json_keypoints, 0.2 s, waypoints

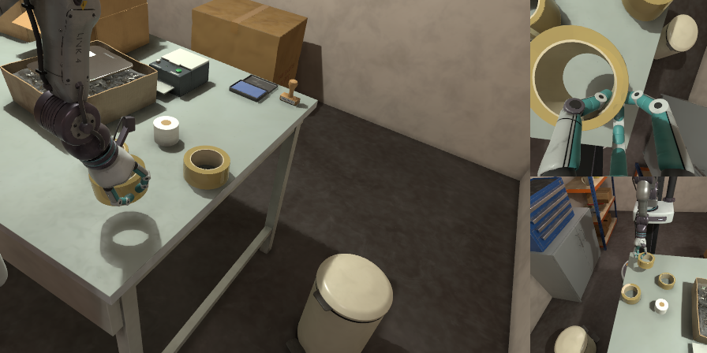R 397 -21 101, 42 -3 -91, -21 -98 -7, 13, tips 0 -16 123, 10 6 120, -11 6 121. Camera -4 -452 641, 71 30 -64, 49 -86 14
{"arm": {"points": [346.1, -17.7, 210.0, 400.4, -5.2, 102.5, 393.6, -37.1, 100.3], "thumb": [0.0, -15.5, 122.7], "index": [9.6, 5.5, 120.3], "middle": [-10.8, 6.3, 120.8]}}

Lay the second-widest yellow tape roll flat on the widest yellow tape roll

{"arm": {"points": [349.5, -18.5, 211.4, 402.9, -10.8, 103.7, 398.8, -31.2, 102.3], "thumb": [0.0, 1.5, 112.5], "index": [-0.4, -4.4, 112.3], "middle": [1.2, -4.8, 111.7]}}
